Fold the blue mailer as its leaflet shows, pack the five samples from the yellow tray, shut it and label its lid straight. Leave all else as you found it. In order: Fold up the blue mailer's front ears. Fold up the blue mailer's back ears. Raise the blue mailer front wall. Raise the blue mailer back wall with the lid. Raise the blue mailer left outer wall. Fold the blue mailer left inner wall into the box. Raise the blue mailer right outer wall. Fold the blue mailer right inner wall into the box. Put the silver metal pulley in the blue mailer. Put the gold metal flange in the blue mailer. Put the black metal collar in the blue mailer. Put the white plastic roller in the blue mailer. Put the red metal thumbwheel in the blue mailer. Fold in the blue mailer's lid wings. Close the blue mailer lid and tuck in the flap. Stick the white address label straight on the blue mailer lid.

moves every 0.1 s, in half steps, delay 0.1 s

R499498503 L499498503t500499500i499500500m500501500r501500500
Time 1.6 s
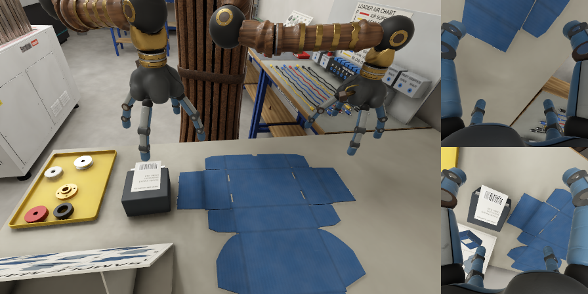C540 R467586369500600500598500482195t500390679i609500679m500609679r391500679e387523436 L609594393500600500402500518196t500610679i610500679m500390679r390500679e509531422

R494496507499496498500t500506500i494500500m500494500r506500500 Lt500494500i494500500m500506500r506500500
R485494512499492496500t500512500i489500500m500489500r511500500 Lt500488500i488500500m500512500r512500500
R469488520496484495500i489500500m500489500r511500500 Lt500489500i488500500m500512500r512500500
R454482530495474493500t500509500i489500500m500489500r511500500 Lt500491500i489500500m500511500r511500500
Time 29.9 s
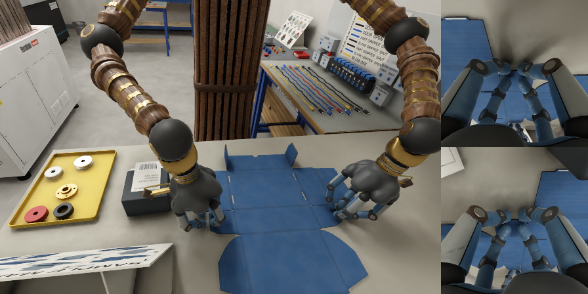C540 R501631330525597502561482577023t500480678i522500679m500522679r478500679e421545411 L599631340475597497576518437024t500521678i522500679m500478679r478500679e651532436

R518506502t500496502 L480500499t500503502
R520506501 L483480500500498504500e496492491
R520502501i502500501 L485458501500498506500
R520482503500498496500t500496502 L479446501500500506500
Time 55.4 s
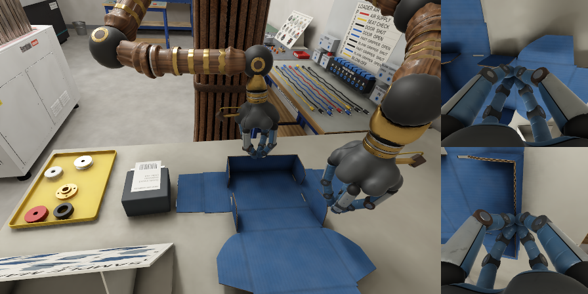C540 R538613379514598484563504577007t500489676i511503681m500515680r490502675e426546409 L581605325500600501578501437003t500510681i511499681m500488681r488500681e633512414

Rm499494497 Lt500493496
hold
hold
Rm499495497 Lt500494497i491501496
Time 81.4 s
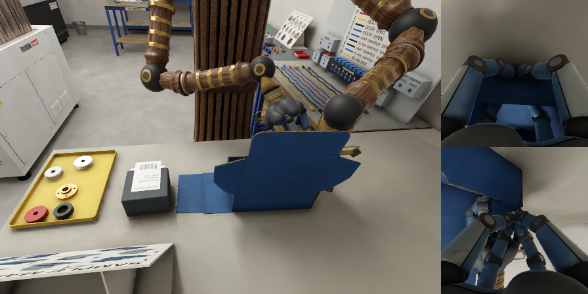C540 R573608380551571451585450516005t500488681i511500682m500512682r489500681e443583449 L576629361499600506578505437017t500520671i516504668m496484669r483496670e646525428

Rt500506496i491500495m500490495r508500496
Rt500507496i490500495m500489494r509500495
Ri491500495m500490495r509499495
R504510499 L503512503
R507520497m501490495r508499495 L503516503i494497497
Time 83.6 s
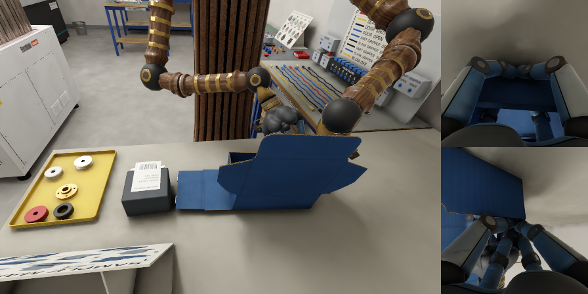C540 R574614380553568449583448518007t500494677i500511678m493521687r488507684e441584453 L576632361499600507578505438011t500518671i513505669m497487669r486498670e644526427

hold
hold
hold
R499540496i496495498m505473489r519496491
R498534494t500500499i500495499m505477490r515496493
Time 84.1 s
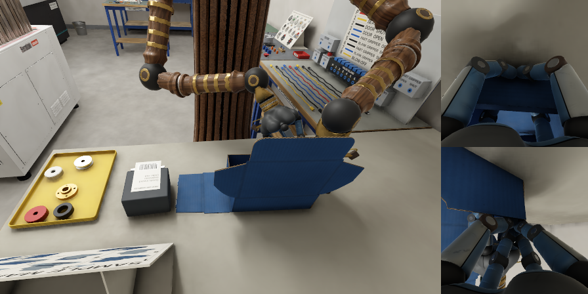C540 R573614380554567449583447518007t500495677i500511678m493521687r487507685e440584453 L576632361500600507578504438011t500517671i513505669m497487669r486498670e644526427

R498518494t500494501i509495501m505486492r505496495 L501510502i492493496
R499502496t500489502i518494504m504497494r497496495
R497490497t500489502i517494502m505496492r491496498
R496478500t500497502i504489503m506486493r506494497 Li491495495
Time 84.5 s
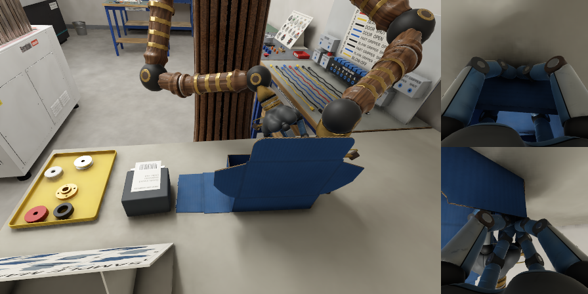C540 R573613378552570451585449516015t500485678i507510677m495519683r487504680e441584451 L576632361499600507578505438011t500517671i513504669m498486670r487497670e645526427

R495476504t500509496i489490496m505474488r518496492
R494480502t500519490i472493485m503465481r532498482
R495488504t500523485i464497473m501460471r538500472
Ri466500474m501462472
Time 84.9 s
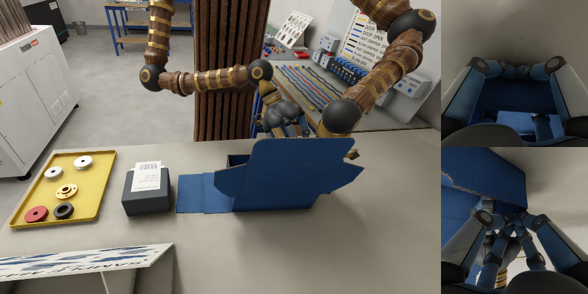C540 R572609379551571451585450516003t500488678i509500679m499510680r491498680e442583450 L576632361499600507578505438011t500517671i513505669m498486670r487497670e645526427

R498498501
Rt500519488i470500478m502467476r533501476
Rt500513492i479500485m502475483r524501484
Rt500506496i488499492m502484491r515500491
Rt500500499i496499497m503493496r506500496
Ri496499497m503494496r506500496
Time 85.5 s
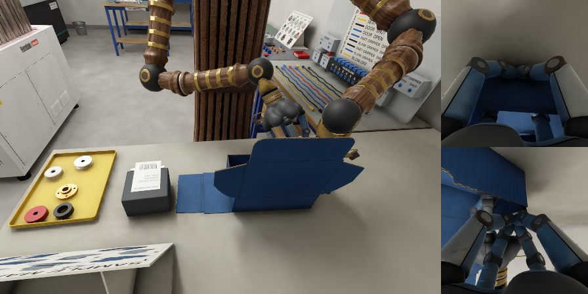C540 R572609379551571451585450516003t500487678i509499679m499509680r491498680e442583450 L576632361499600507578505438011t500517671i513505669m498486670r487497670e645526427

Rr506500496
Ri495499497
R498502501t500502500i498499500m502498499r501500499
hold
hold
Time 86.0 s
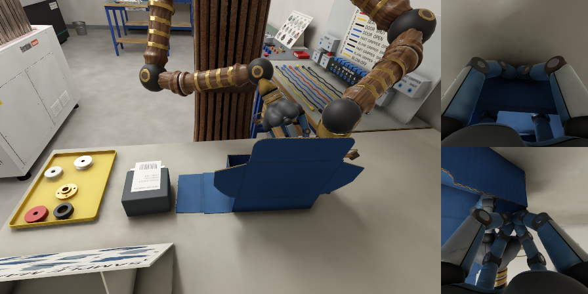C540 R572609379551571451585450516006t500485679i510498679m500511680r490497680e442583450 L576632361499600507578505438011t500517671i513505669m498486670r487497670e645526427

Rt500503499
Rt500504499
hold
R498504501t500504499
R498512501r500499498
R499520503t500504498
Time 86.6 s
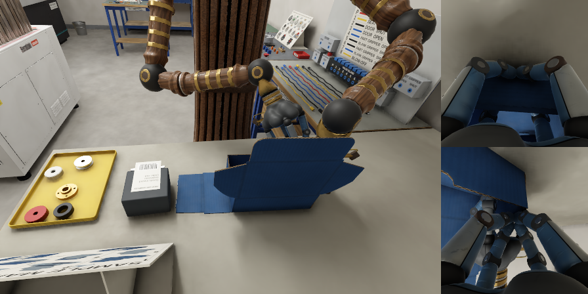C540 R572610379551571451585450516006t500486680i511498680m501511681r489499680e442583450 L576632361499600507578505438011t500517671i513505669m498486670r487497670e645526427

R499526503t500505498i499499498r500499499
R500532500t500504499m502497498r499499500
R499536498t500503499i504496501r499498500
R502536499t500504499i509496503
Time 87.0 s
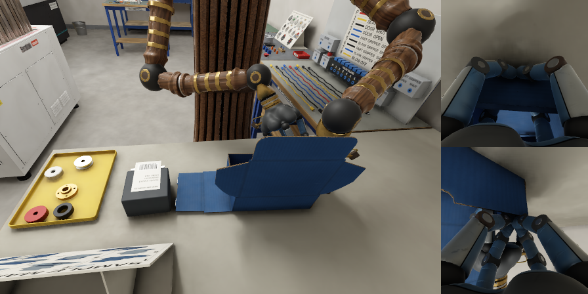C540 R572613379551570451585449516009t500487680i503502674m499515682r487499680e441583452 L576632361499600507578505438011t500517671i513505669m497486669r486497670e645526427

R500538496t500501497i511495505m503493495r503499497
R503540497t500505496i507495503m502486492r510499494
R503540497i506495504r510499495
Rt500503498m502484492
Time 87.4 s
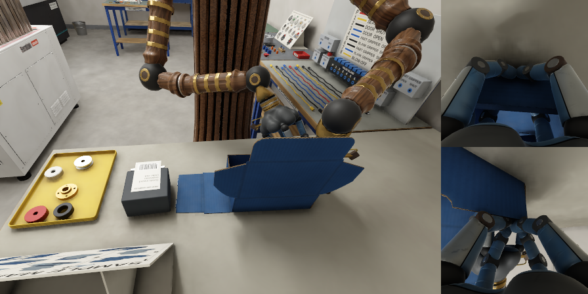C540 R572615379551570451585450517008t500490678i499504670m498517682r486499679e441583452 L576632361499600507578505438011t500517671i513505669m498486669r487497670e644526427

Rt500504498r510500495
Ri506495505
R503534497t500503499i507496506m502485493r509500496
R505528496t500499499i511496507m502490494r505500497
R505514496t500495500i516496508m502496496r500500499
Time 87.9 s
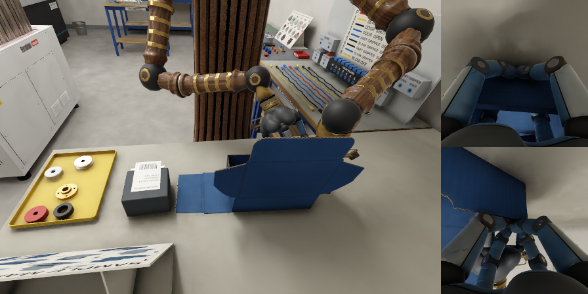C540 R572615379551570451585450517008t500490678i499504670m498518682r486500679e441583452 L576632361500600507578505438011t500517671i513505669m498486669r487497670e644526427

R505494496502502499500t500495500i517496508m502498496r499500499
R506480498503504497500t500503501i509496509m501494498r501501500
R504472500505508492500t500504500i509498508m500497498r500501500
R505474502508514488500t500506500i504500506m500499500r498501501
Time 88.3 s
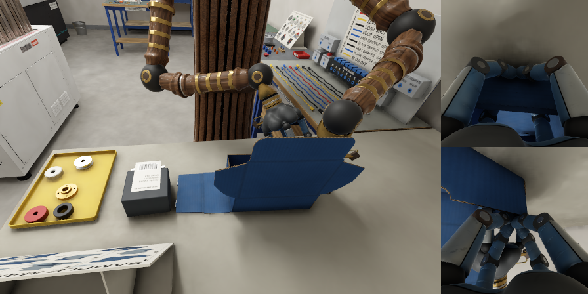C540 R572612379550571451585449514011t500485680i505500675m500516680r487499678e442584451 L576632361499600508578506438011t500517671i513505669m498486670r487497670e644526427

R507480502512518487500t500507498i501499502m500496498r500501500
R507490502512520487500t500512494i491499495m500484492r511500494
R507502502510518488500t500521487i479499485m500471483r524500485
R505514502507512491500t500527481i470499476m501463474r532500477 L501512504
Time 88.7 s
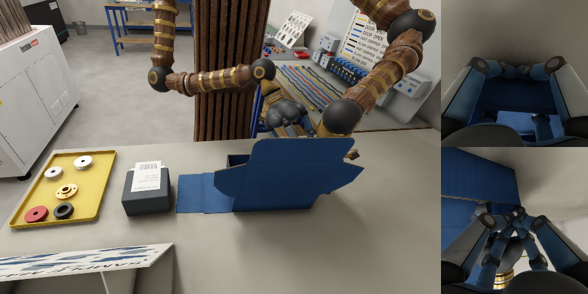C540 R574609379550571451581441498007t500488681i505501677m499514679r489500678e447586456 L576632361499600507578505438011t500517671i513505669m498486669r487497670e644526427

R501522502t500523484i474499480m501468478r528500481
R498530501t500515490i483499488m501477486r518499488e496500501 L501516502
R498538501t500507495i492499495m501486492r509499495 L501520502
R501546502t500500499i501498500m501494496r501498499
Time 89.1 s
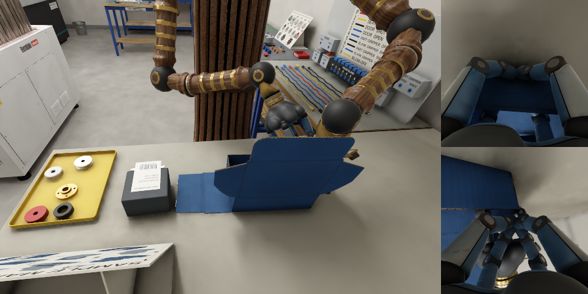C540 R575611379551570449578438494003t500493677i505505676m498515680r490503677e449588460 L576632361499600507578505438011t500517671i513505669m497486669r486497670e644526427

R503552501t500505496i490497493m501482489r511497493 L501520502
R503552503t500510492i479495485m501468479r523496484
Rt500510492i473493480m501461473r529495479
Ri475492481m502462473r528495479
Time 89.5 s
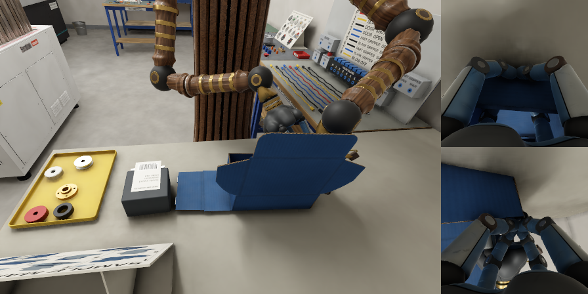C540 R574614378551569448578437494000t500501670i505512675m495519681r489507677e448588461 L576632361499600507578505438011t500517670i513505668m498486670r487497670e644526427

Rt500506494
Ri476492482m503463473r527494479
Rt500505495m504464474r526494480
Rt500505495i477493483r526494480
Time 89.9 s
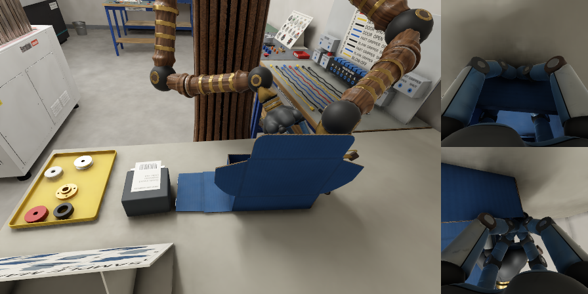C540 R574614378551569448578438494000t500501669i505513674m495518681r490507676e448588461 L576632361500600508579505439011t500516670i513505668m498486670r487497669e643526427

Rm504465474r525493480
Rt500504495i478493483m505466474
Rm505467475
Ri479493483r524492481
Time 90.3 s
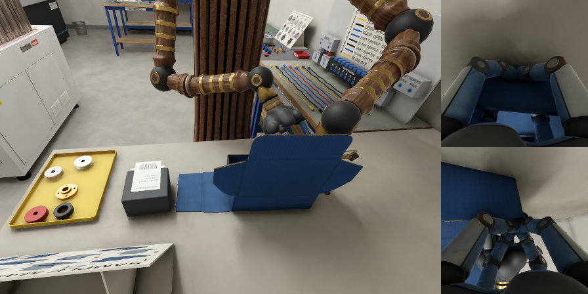C540 R574614379551569448578438494000t500500668i505512673m494518680r490506675e448588461 L576632361500600508579505439011t500516670i513505668m498486670r487496669e643526427

Rt500504496i479492484m504468476r523493482
Ri480492484m505468477
R507534506m505469477r522494483
Rt500504496
Ri479493485m506469477
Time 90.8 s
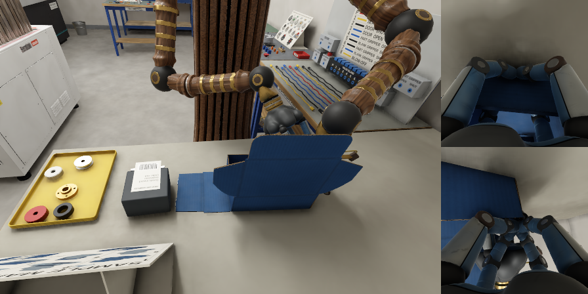C540 R574614378550570448579439494000t500500667i505512672m495518679r490506674e449588461 L576632361500600509579506439011t500516670i513505668m498486670r487496669e643526427

Rr522495484
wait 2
Rm507469478
Ri479493486r522496485
hold
Rt500504496
Ri479492485m507469478
Ri480492485m508469478
R506534504506498498500i480491485
hold
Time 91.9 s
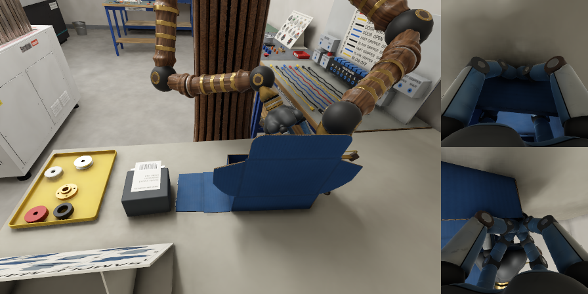C540 R574614379550570449579439494000t500500667i505512672m495518678r490506674e449588460 L576632361499600509579506439011t500516670i513505668m498486670r487496669e643526427

Rt500506497i478491485m507467477r523495484
R505532507t500496500i489490490m507476482r515495489
R505524507t500494502i492490493m506479486r513495492
R503514507t500493504i494490495m506481488r510495494
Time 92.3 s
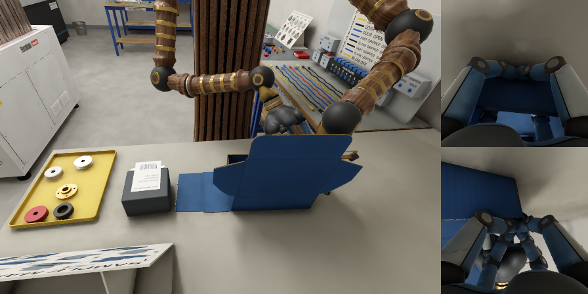C540 R574614379550570449579439493000t500499667i506511672m495517678r490505673e449588460 L576632361499600509579506439011t500516670i513505668m498486670r487496669e643526427

R499496509t500496503i492491495m505481488r512496493
R492478514t500498503i491497495m505481488 L501514504
R484462519t500493505i500497500m505491494r504498498
R471452524500496500500t500486507i512497505m504505501r492499503 L504512505
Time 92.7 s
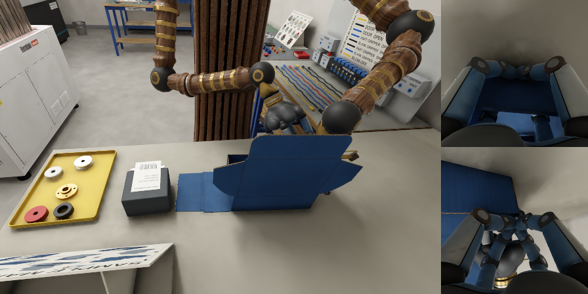C540 R573611381550571451579439493002t500492670i507506672m496514676r489501674e448588460 L576632361499600507578505438011t500516670i513505668m498486670r487496669e644526427

R456456530500492504500t500482508i518497507m504511503r486500505 L510510505
R440464527500482511500i515497506m503512503r487500504 L522510507
R430476518500466522500i509497503m501508502 L543510507m503511494
R426486507499452530500 L559510508
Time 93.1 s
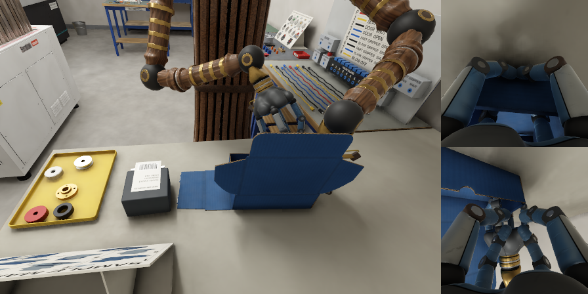C540 R563602386551573455583444501029t500475678i523502678m500524679r476500679e439586459 L579632362499600507578505438011t500516671i512505668m497486670r486496670e645526428

R424492497498446535500r499500500 L567510509
R424494490500444534500t500501500i500499500 L570510510e531494525
R428496480502444533500 L572510509e531492525
R432502466502444533500r501500500 L572510509e527496526
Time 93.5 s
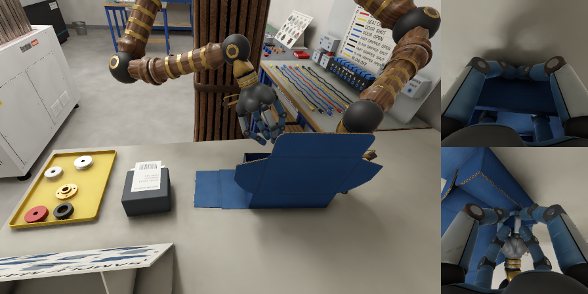C540 R546601385546585473587465536031t500475679i525500679m500525679r475500679e421571440 L592632363499600507578505437011t500516671i512505668m498486670r486496670e653525434

R438506449504442533500 L573510511e525498527
R442512438505446530500 L573510511e524498525
R450520436507454523500 L570510510
R456528440506464517500 L568508511
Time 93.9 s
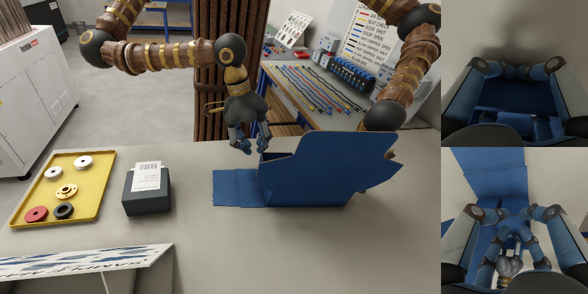C540 R533604374532594490571483568030t500475679i525500679m500525679r475500679e413551420 L606632364499600507578505437011t500516671i512505668m498486670r486496670e659523440

R460536447506478511500 L568508511
R465542453507488506500 L560510512
R470546456506496504500 L544508509
R475544462505500502500 L528508506
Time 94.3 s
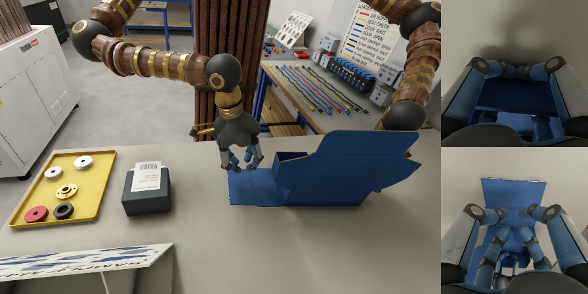C540 R524612363526596500561483578030t500475679i525500679m500525679r475500679e414543413 L618632365499600507578505437011t500516671i512505669m498486670r486496670e665522446

R482534475 L514510503
R489518487500500500500
R494506496 L508508503
hold
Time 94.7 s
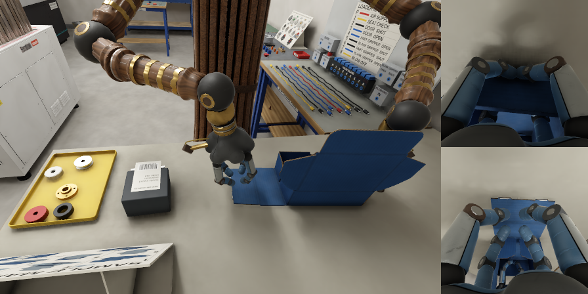C540 R521618358526597503561482577030t500475679i525500679m500525679r475500679e415544413 L620633366499600507578505437011t500516671i512505669m498486670r486496670e665522447

R501500502
hold
hold
hold
R503498501
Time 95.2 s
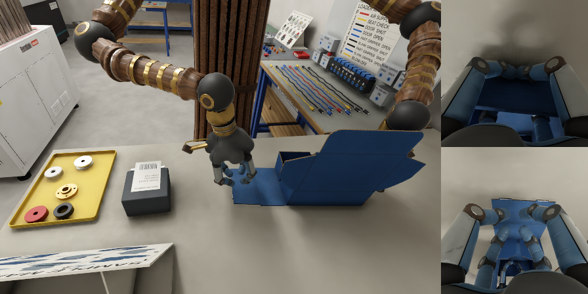C540 R521619358526597502561482577030t500475679i525500679m500525679r475500679e415544413 L620633366499600507578505437011t500516671i512505669m498486670r486496670e665522447

hold
hold
hold
R496516512500502500500 L508512503
R489532521500506500500 L508514503
